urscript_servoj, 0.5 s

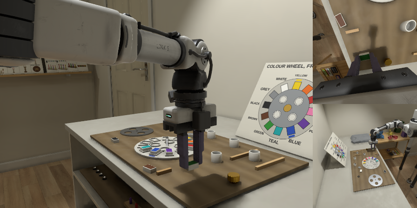R joints 92 86 -98 120 83 -85 -67, 595 -219 64, 0 0 -100, 99 10 0, 29. Torso joints 652. Base. Camera 285 -664 273, 45 88 -15, 89 -46 -3
servoj([1.6023, 1.5040, -1.7126, 2.0921, 1.4403, -1.4785, -1.1703])
rq_move(188)
set_torso([0.652])
set_base([0.000, 0.000, 0.0000])

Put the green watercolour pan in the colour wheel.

servoj([1.3324, 1.4709, -1.6934, 2.2697, 1.4123, -1.5362, -0.4001])
rq_move(253)
set_base([0.000, 0.000, 0.0001])
